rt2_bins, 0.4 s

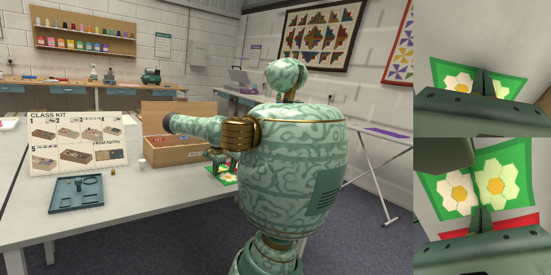R 411 -67 818, 0 15 -99, 100 -6 -1, 3. L 416 42 816, 0 -4 -100, 100 -6 0, 2. Base. Camera -447 725 1368, 78 -54 -31, -54 -83 10

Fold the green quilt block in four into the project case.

0 128 128 151 128 128 128 242 129 128 151 128 128 128 255 128 128 128
